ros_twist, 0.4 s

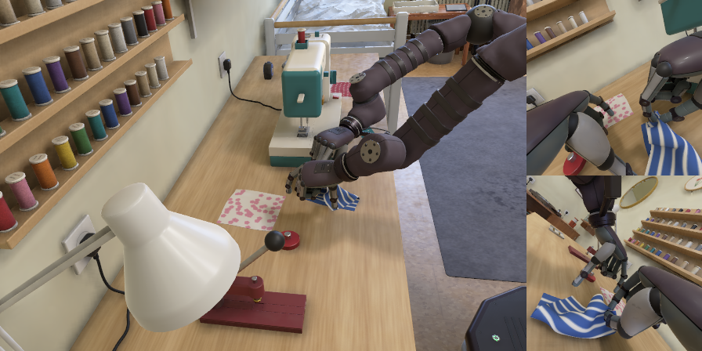R 749 -84 49, 38 41 -83, 47 69 56, 0, tips 15 36 139, 16 50 140, 7 37 65, -9 36 57, -23 35 52. L 766 -3 49, 22 -24 -95, -96 12 -25, 71, tips 15 18 140, 15 -101 141, 6 -35 80, -9 -32 70, -22 -32 63. Camera 677 841 674, 20 -81 -55, -98 -19 -8

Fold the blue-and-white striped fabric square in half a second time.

right_twist: {linear: {x: 0.000, y: 0.000, z: 0.000}, angular: {x: 0.00, y: 0.00, z: 0.00}}
right_gripper: {position: 0.000}
right_thumb: {thumb_x: 0.000, thumb_y: 0.000, thumb_z: 0.000}
right_index: {index_x: 0.000, index_y: 0.000, index_z: 0.000}
right_middle: {middle_x: 0.000, middle_y: 0.000, middle_z: 0.000}
right_ring: {ring_x: 0.000, ring_y: 0.000, ring_z: 0.000}
right_little: {little_x: 0.000, little_y: 0.000, little_z: 0.000}
left_twist: {linear: {x: 0.006, y: -0.021, z: -0.012}, angular: {x: 0.00, y: 0.00, z: 0.00}}
left_gripper: {position: 0.071}
left_thumb: {thumb_x: 0.000, thumb_y: 0.000, thumb_z: 0.000}
left_index: {index_x: 0.000, index_y: 0.000, index_z: 0.000}
left_middle: {middle_x: 0.000, middle_y: 0.000, middle_z: 0.000}
left_ring: {ring_x: 0.000, ring_y: 0.000, ring_z: 0.000}
left_little: {little_x: 0.000, little_y: 0.000, little_z: 0.000}
